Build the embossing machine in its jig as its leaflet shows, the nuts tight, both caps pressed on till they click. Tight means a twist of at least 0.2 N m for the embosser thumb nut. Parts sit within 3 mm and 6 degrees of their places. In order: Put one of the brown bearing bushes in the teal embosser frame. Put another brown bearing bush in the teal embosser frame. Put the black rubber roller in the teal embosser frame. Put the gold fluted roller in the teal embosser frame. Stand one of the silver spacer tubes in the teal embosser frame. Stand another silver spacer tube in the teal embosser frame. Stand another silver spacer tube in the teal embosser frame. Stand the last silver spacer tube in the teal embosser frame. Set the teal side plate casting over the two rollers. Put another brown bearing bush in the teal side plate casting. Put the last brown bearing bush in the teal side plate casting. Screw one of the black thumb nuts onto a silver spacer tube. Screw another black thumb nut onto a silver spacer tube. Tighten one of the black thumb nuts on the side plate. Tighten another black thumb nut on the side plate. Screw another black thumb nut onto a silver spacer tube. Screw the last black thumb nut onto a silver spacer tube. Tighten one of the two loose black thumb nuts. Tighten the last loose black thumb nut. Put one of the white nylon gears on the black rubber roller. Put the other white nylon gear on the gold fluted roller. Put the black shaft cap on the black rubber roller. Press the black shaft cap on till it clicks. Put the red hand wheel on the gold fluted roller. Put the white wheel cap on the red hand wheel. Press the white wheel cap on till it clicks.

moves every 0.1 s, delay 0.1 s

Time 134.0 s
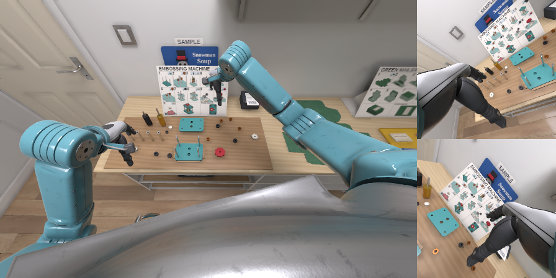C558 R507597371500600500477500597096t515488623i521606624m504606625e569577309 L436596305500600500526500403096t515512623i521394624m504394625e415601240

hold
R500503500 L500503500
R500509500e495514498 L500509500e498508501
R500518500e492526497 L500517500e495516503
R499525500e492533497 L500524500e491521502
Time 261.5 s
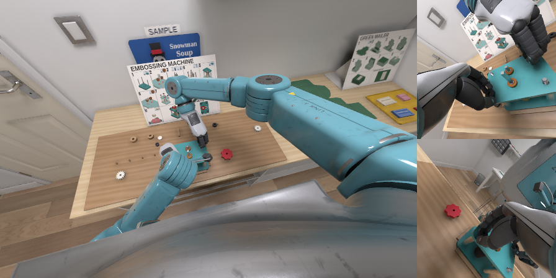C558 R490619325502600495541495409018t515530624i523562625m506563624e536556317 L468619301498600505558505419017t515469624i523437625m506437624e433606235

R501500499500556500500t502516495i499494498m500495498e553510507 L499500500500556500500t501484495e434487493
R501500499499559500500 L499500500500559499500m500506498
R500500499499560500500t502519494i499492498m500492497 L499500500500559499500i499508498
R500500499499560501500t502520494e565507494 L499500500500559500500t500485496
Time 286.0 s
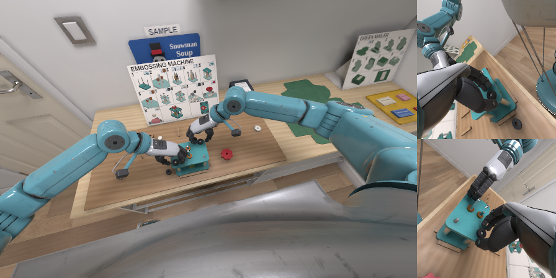C558 R491618326496600500403496477032t515523624i524571625m506570625e583567310 L467618301504600501409504459032t515476624i524430626m506430625e389580247

R499499500499445501500m501501500 L501500499501446500500
R498500500500442500500 L501500500501442500500
R498500500500441500500 L501500501501441500500
R499501500500441499500e436482512 L501502501501441500500
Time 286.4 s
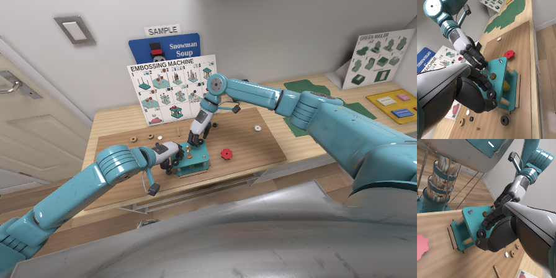C558 R491617325496600496449495414032t515523624i524570625m507571625e563565316 L467618301503600504466505406031t515476624i524430626m507429625e399592239

R500503500500441499500 L501503500500441500500
R500503501501443499500 L501503499500442501500
R499504499501446499500e447484495 L501504499500445501500
R499504500501454499500e459483495 L501504499500454501500e569514492
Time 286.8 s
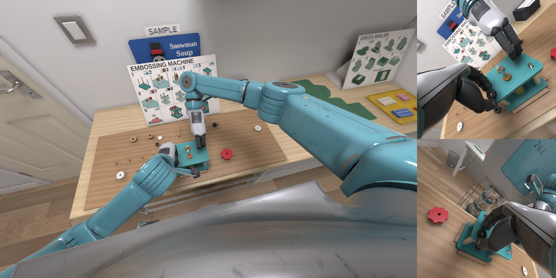C558 R490619325500600494526495404032t515523624i524570625m507571625e539558317 L467619301499600506545505411031t515476624i524430626m507429625e425604238

R500502501501473498500 L501503499499473501500e550509488
hold
hold
R500500500500500500500
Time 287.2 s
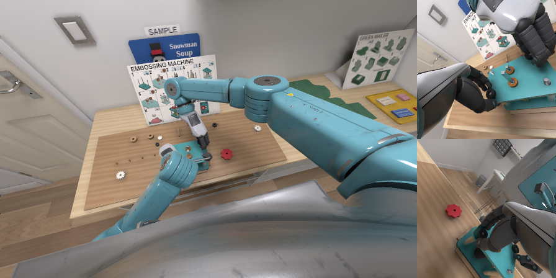C558 R491619325502600495548495412032t515523624i524570625m507571625e533555316 L468620301498600505565505424031t515476624i524430626m507429625e437606235

hold
R500500500t500501500m500499500 L501500499t500499500i500502500m500501500
Rt500505500i500496500m500495500 Lt500495500i500506500m500505500
L500500500i500506500
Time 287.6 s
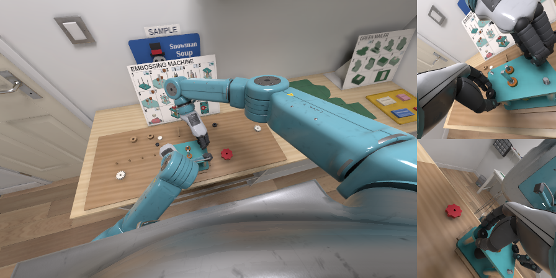C558 R491619325502600495548495413030t515525624i524570625m507569625e533555316 L468620301497600504564505424028t515475624i524432626m507431625e438606235

Rt500504500i500496500m500495500 L500500501500501500500i500506499m500505500
R500500500500501500500t500499500i500496500m500495500 Lt500497500i500502499m500504500
Rt499500500i500498500m500499500 Lt501500500i500502500m500501500
R500500500500502500500t501510498i499497499m499497499 L500500500500501500500t501488497i499507498m500505498
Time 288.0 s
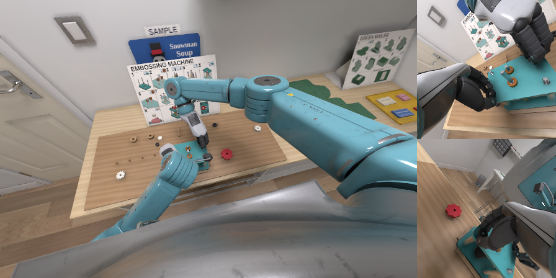C558 R491619325502600495547495412023t515526624i524564625m507564625e533555316 L468620301497600504564505423021t515472624i524436625m507436625e437606236

R500500500500517500500t502520494i499493497m499493496 L500500500500517500500t503477492i498513496m499509495
R500501500500539500500t503526491i499490497m499489495 L500500500500539500500t503475491i498514495m499511495
R501501500500554500500t502526490i499490497m500489495e550509509 L500500500500554500500t503477492i498513496e436490492
R502500499500558500500 L500500500500558500500t502479493m500508497
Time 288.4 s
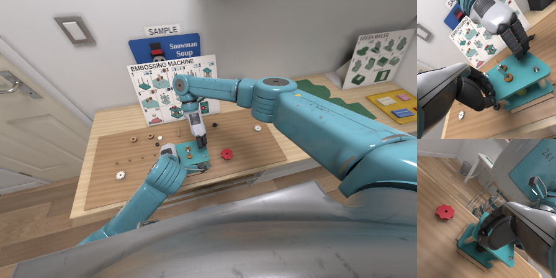C558 R490619325500600495504495400017t515531623i524562624m506563624e544558318 L468620301499600505523505403016t516469624i525438625m506438624e423605233

R501500499500559500500t503523492 L500500500500559500500t501480494i497511497
R501500499500559501500t504522492i498492497m499490496 L500500500500559499500t501482494m500506498
R501500499500559501500t504520493m499491496e564505491 L500500500500559499500t501484495i498509497
R501500500499559501500t503518494i498493498m499492497 L499500500500559499500t501486496m500505499
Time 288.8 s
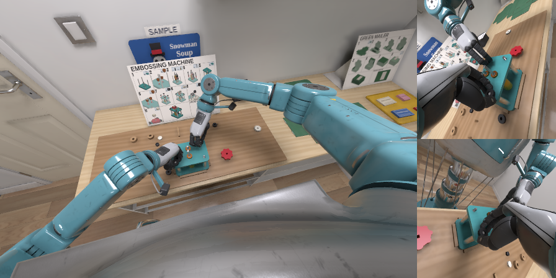C558 R491619326497600498429497430017t515531624i524563624m506563624e570561317 L467620301502600504443505418017t515470624i524437625m506438624e398592237

R501500500499556501500t503517494i499493498 L499500500499554499500t501488497i499508498m501504499
R501500499500550501500 L500500500499549499500i499507498
R501500499500546501500t502516495e527509485 L500500500499546499500t501489497
R500500498500545501500e518529477 L500500500499546499500t501490497m500504499
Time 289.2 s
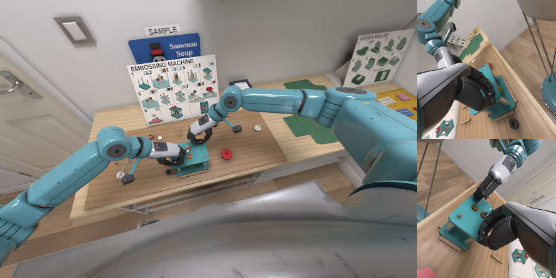C558 R491619325496600500400496495017t515531623i524563625m506563624e585562311 L467620302505600501403505476017t515470624i525437626m506437625e391581249

R500500498500546501500e508546470 L500500500500546499500t501491498i498506498m500503499
R500500499501550500500e495550468 L500500500500550500500
R500500500501555500500 L500500500500554500500t500492498
R500500501501559501500 L501500500500558500500
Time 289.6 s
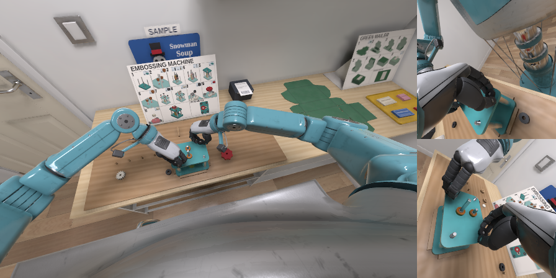C558 R491620325497600502421496561017t514531623i524563624m506563624e584580300 L467620302505600497411505545018t515470624i524437625m506437625e399576265

R500500501501560501500 L501500500500558500500t501491498
R500499500501546500500 L500500500500544500500t501490497
R500499500501523499500 L500500500500522501500t501489497e514491515
hold
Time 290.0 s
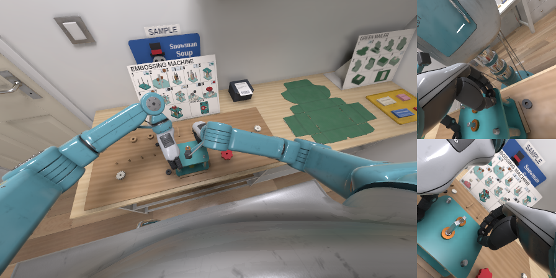C558 R491619325498600504470495595017t515531624i524563625m506563624e571591294 L467620302503600495453506588018t515471624i524438625m506437625e411571276

Rm500493498
hold
Rt501511497i499495498m500495498 Lt500492498i500504499
Rt500503499i500498499m500499499 L500500499500499500500t500498500i500501500m500501500
R500499501500494500500t500499500i500501500m500501500 L500499499500494500500t500501500i500499500m500499500
R500498501500474500500t500499500i500501500m500501500e526484510 L500498499500474500500t500501500i499498500m500498500
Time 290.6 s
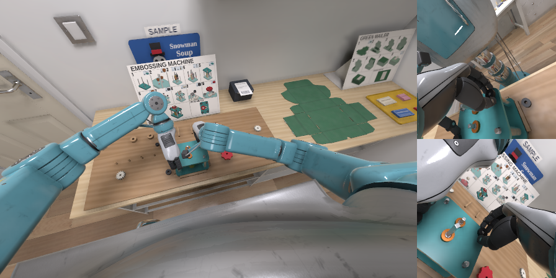C558 R491619325499600505470495595019t515530624i524564624m506563625e571591294 L467620302502600495452505587019t515472624i524437626m506437625e411571276

R500496500500454500500t500499500i500502500m500502500 L500496499500454500500t500501500i500498500m500498500
R501496499500443500500t499499499i500503500m500503499 L499495500500444500500t501501500i500497500m500497500
R501496499499441500500t499497499i500504500m500504499 L499496500500442499500t501504500i500494500m500495500
R501497500499444501500t500497500m500503500 L500497500501444499500
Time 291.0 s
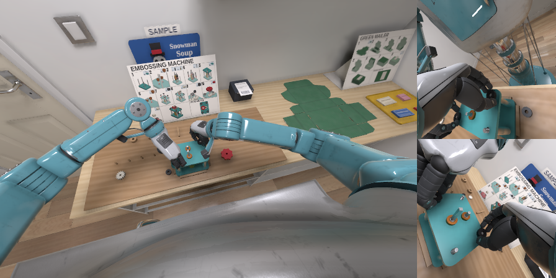C558 R491618325498600504419496558023t515528623i524566624m506566624e585578301 L467618302503600497409504542024t515474624i524434625m506434625e396575262

R500497501499448501500t500497501i500502501m500503501 L500498500501447499500t500503500m500497500
R500498502499450501500t500498501i500501501m501502501e492472522 L500498500500449499500
R500498502499451501500i500501501 L500499499500451499500m500499500
R499498501499449501500 L501500499501450500500
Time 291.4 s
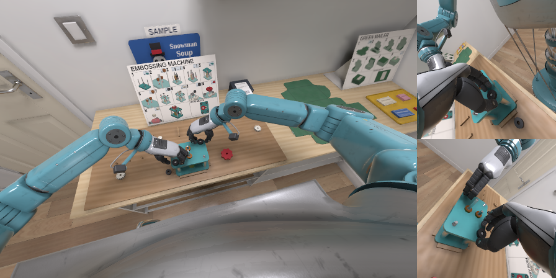C558 R491617326496600501401496489030t515524624i524569625m506569625e583567310 L467618302505600500405504469032t515477624i523430625m506430625e388579248

R499499500499445501500m500501500 L501500499501446500500
R498500500499443500500 L501500500501443499500
R498501500499442500500 L501500501501441499500
R499501499499441500500e436485511 L501501501501441500500
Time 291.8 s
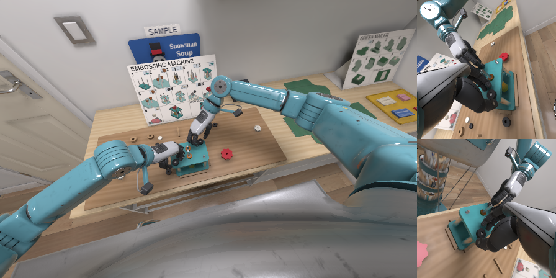C558 R491617325496600497437495422031t515524624i524570626m506570625e564565316 L467618301503600504453505412032t515477624i523430625m506430625e398591239

R499502499500441499500 L501502500500441501500
R499503500501444499500 L501503499500443501500
R499504500501448499500e448485496 L501504499500447501500
R500503500500453499500e458483496 L501504500500454501500e567516496
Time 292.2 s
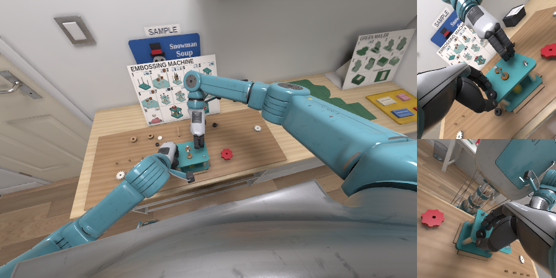C558 R490619325499600495513495401031t515524624i524570626m506570625e540559317 L467619301500600506533505406032t515477624i523430625m506430625e423603239

R500502500501469499500 L501503500499470501500e552511490
R500501500 L501503498499487501500
hold
R500500501500500499500
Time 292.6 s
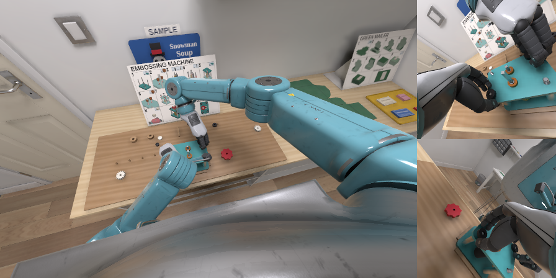C558 R490619325502600496547495412031t515524624i524570626m506570625e534556316 L467620301498600505564505423032t515477624i523430625m506430625e436606236

R500500500
hold
Rt500505500i499494499m500496500 Lt500494500i500505500m500505500
L501500500
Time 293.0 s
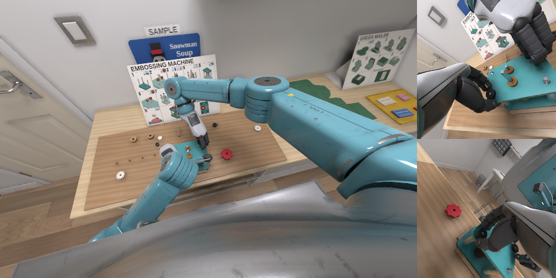C558 R490619325502600495547495412031t515524624i524570626m506570625e533556316 L468620301497600505564505423032t515477624i523430625m506430625e436606236

R499501500500501500500i500494500m500496500 L501500500500501500500i500505500m500505500
R500501500t500499500m500496500 Lm500502500
R500500500500501500500m500496500 L500499500500501500500t501492498i500504499m500503499
Rt501510498i499497499m500497499 Lt502481494i499509497m500508497
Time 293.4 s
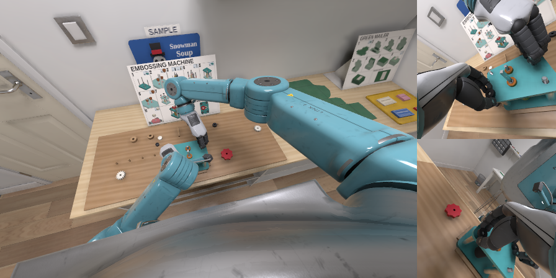C558 R490619325502600495546495412023t515526624i524563626m506565625e533556316 L468620301497600505563505423022t515472625i524435626m506435625e436606236

R500500500500511500500t502520494i498493497m500494497 L500500500500511500500t503473490i498513495m499512495
R501500500500532500500t502519495i499493497 L499500501500533500500t503476491i498512496m499510495
R501500500500550500500i499492497m500493497e545508509 L499500501500550500500t502482494i499510497m500508497
R501500499500557500500t502519494i499492497m499492497 L500499501500557500500t502483495m500506498
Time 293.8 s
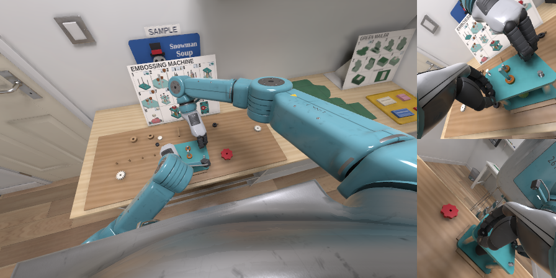C558 R491619325501600495519495402018t514530624i524562625m506563624e543558318 L468620301498600505537505407017t515469624i523436625m506438624e424605234

R501500499500559501500t503521493i498491497 L500499500500558500500t502481494e431474502
R501500500499559501500t504523492i498490497m499490496 L500500500500559499500t502480493i498511497m500507497
R501500500499558501500t504521493m500491497 L500500500500559499500t501481494i498510498
R500500500500558501500t504520494e559502489 L500500500499559499500t501483495i498509498m500506498
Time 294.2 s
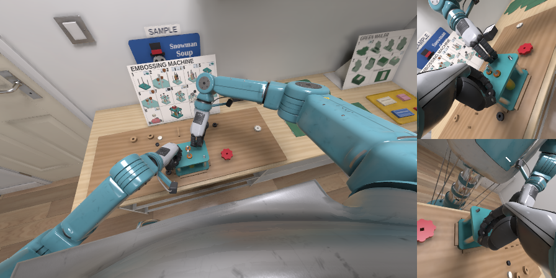C558 R491620325498600497440496420017t513531624i524562625m506563624e568562317 L467620301502600505457505410017t515469624i524436625m506437624e398592237

R501500500500556501500t504519494i498491497m500492497 L500500500499555499500t501484495
R501500499500551501500t504517494 L500499500499550498500t502485495i499508497m500505498
R501500499500547501500t503515496i498492498m500493498e529506486 L500500500499546499500t501487496
R500500498500545501500t503514496e520525479 L501500500500546499500t501488497i499507498m500504499
